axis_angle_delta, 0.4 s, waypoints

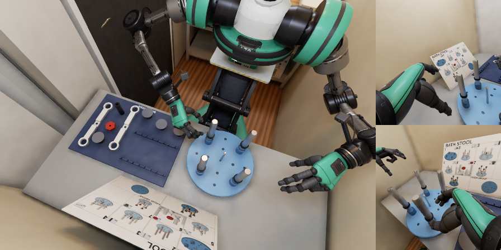R 397 -47 159, -25 71 -66, 95 32 -1, 48, tips 15 16 124, 24 79 126, 6 78 125, -10 41 65, -22 40 58. L 470 268 246, 26 -52 -81, -85 29 -45, 96, tips 15 12 123, 24 -105 124, 6 -106 125, -10 -40 66, -22 -39 60. Base. Camera 715 36 804, -42 -17 -89, -43 90 2

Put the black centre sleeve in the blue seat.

right position: 1.9 -11.2 -5.3; rotation: -0.72 0.41 -0.56 30.5; gripper: 4.8; thumb: 0.0 0.0 0.0; index: 0.0 0.0 0.0; middle: 0.0 0.0 0.0; ring: 0.0 0.0 0.1; little: 0.1 -0.1 0.2
left position: 0.0 0.0 0.0; thumb: 0.0 0.0 0.0; index: 0.0 0.0 0.0; middle: 0.0 0.0 0.0; ring: 0.0 0.0 0.0; little: 0.0 0.0 0.0
base: 0.0 0.0 0.0
